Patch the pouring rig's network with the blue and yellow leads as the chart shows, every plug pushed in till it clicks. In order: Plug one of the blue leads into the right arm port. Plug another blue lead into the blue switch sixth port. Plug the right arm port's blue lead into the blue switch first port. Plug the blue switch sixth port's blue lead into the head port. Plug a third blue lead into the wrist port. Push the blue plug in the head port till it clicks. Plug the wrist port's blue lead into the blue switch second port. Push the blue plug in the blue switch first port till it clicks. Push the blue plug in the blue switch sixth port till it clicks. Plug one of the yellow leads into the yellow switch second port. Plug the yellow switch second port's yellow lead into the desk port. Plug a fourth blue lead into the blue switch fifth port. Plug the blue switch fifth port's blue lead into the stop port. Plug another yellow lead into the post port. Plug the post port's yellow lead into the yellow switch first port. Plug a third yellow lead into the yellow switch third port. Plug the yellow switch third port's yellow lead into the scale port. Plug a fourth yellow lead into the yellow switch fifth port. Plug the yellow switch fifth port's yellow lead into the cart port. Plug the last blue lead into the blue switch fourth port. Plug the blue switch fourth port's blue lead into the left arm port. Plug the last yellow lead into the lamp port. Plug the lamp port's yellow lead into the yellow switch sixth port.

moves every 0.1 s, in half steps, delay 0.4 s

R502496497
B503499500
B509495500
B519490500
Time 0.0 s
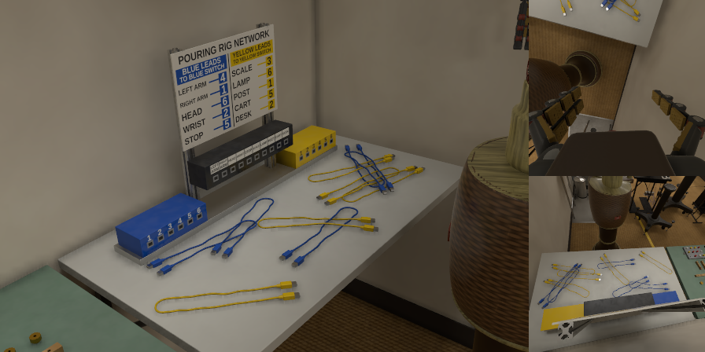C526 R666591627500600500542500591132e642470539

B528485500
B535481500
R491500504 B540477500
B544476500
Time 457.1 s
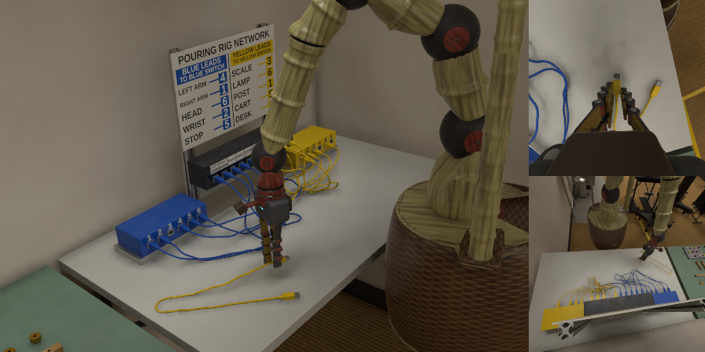C526 R496697547500600500548500412014e542534543

R506480555500472500500
R504480554501472499500
R506480555501474499500
R507480557501476499500
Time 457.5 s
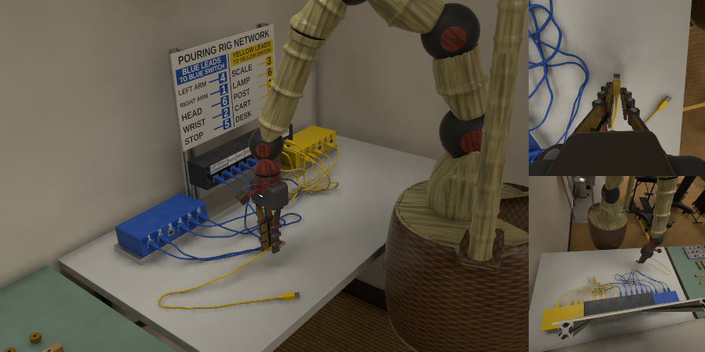C526 R494694558500600500567500426014e544533549

R510478557500476500500
R511478555501476501500
R513478554501478501500
R513480551501482499500
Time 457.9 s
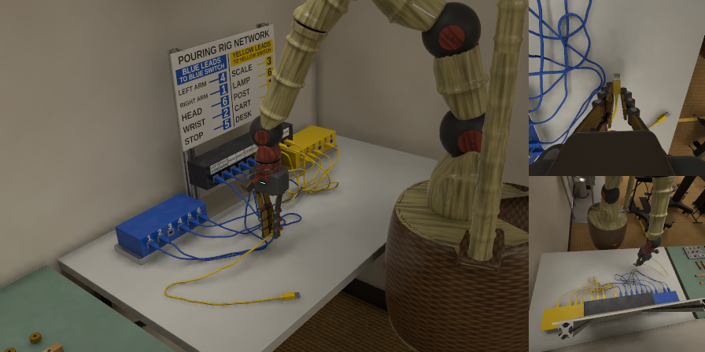C526 R495690570500600500580500440014e546532555

R512482541501486499500
R511488529500490500500
R507492516
hold
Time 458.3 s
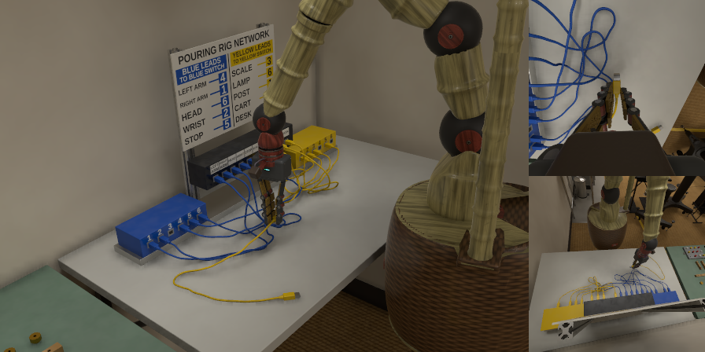C526 R497686581500600500589500454014e550530560

hold
hold
R507492510500498500500
R512486519500496500500
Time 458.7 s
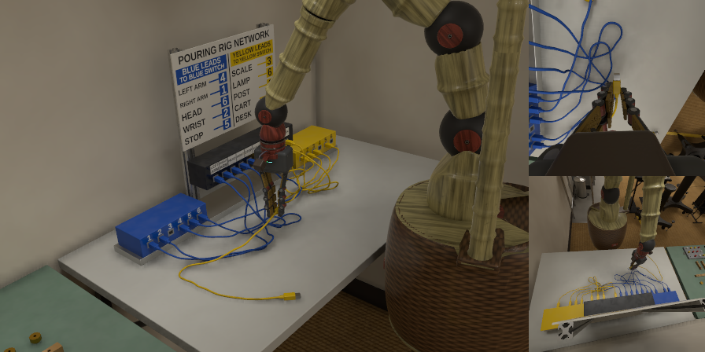C526 R498685586500600500591500459014e552529563

R516478532500492500500
R520476539500490500500
R522474543500488500500
R523474544500486500500
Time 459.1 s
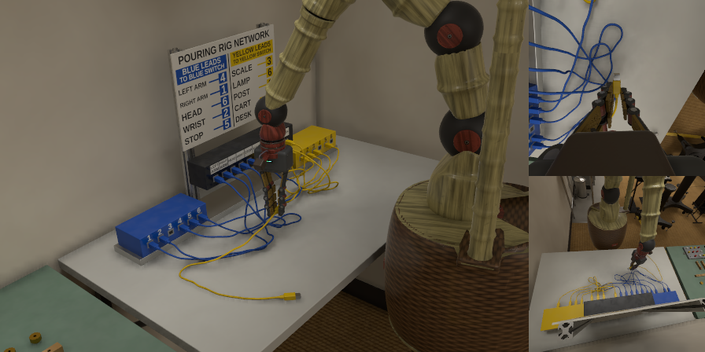C526 R498684587500600500592500460014e552529563

R523474544501482499500
R522478543501480499500
R520480544501480499500
R520482544500480500500
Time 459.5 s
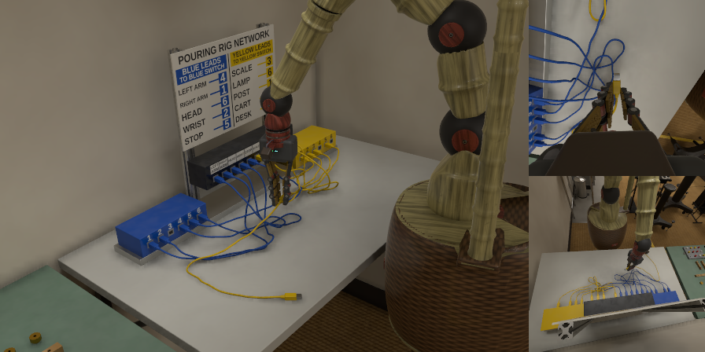C526 R502680595500600500594500467014e556527565

R521482546500478500500
R523484547500474500500
R520486547501470499500
R519490546501468499500
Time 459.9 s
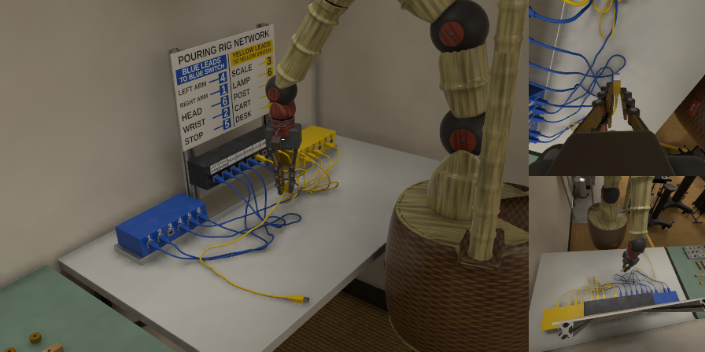C526 R506676604500600500598500480014e560525568

R516490546503466500500
R513490546501464501500
R510490546500464500500
R509492544500464500500
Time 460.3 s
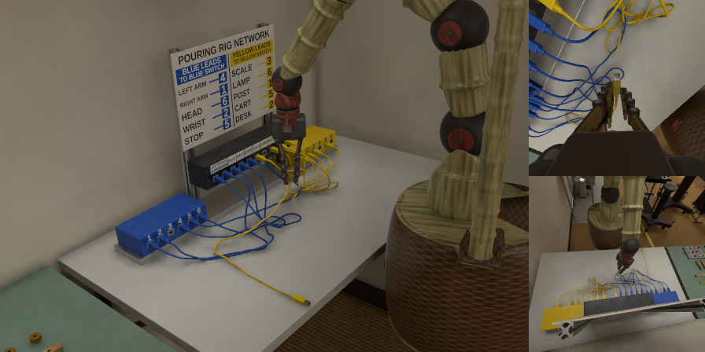C526 R509673613500600500600500496014e563525572

R506492544500462500500
R505492543501462499500
R503494544501462499500
R499494545501464501500
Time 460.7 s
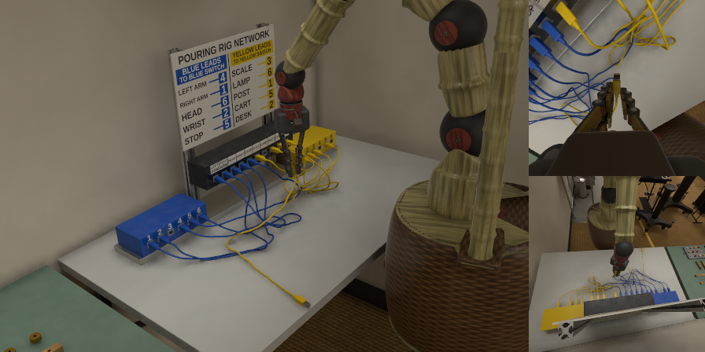C526 R511672623500600500597500524014e564525576

R495500547501466501500
R486502546501470501500
R482504545501474499500
R478504543501476499500
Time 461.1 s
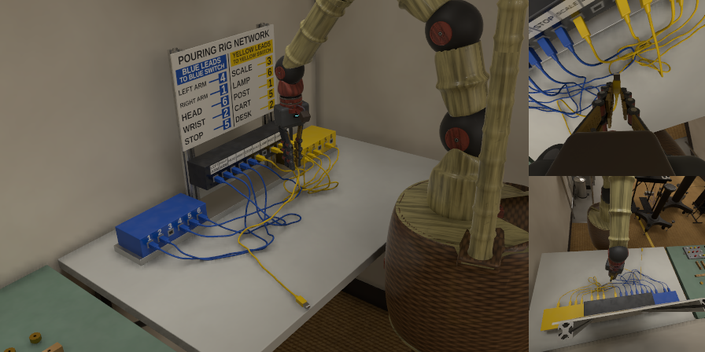C526 R511671633500600500587500549014e564527580

R475504540501478501500
R471502539501482501500
R468500536501484501500
R465498533500486500500
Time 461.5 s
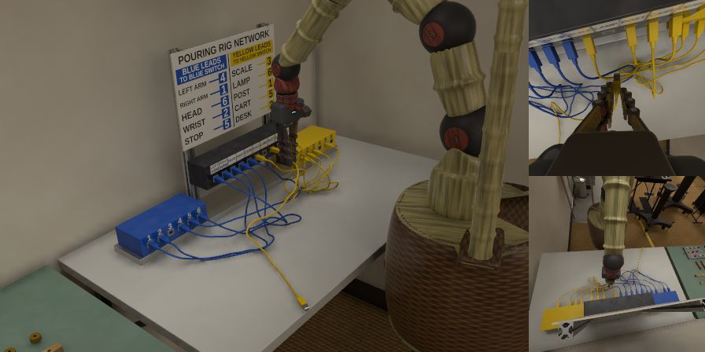C526 R508672642500600500575500566014e562531586

R471498525
R478496518501496501500
R490496507
hold
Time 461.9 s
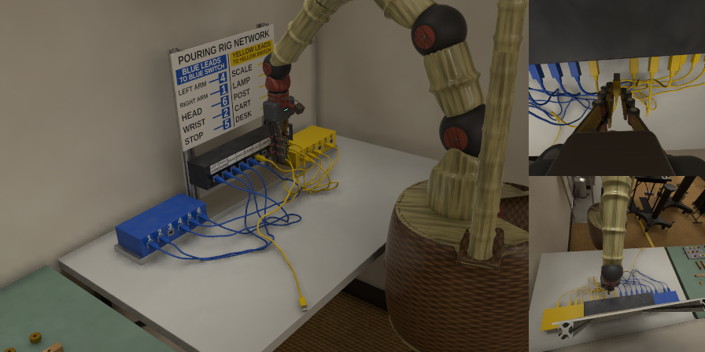C526 R502673650500600500566500575014e557535591

hold
hold
hold
hold
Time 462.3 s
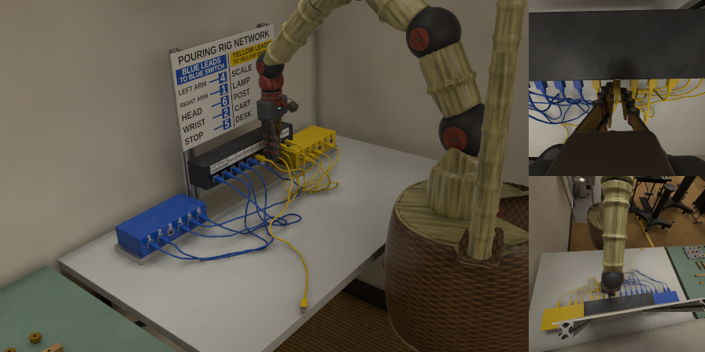C526 R497673654500600500563500577014e555538594

R500496494
hold
hold
hold
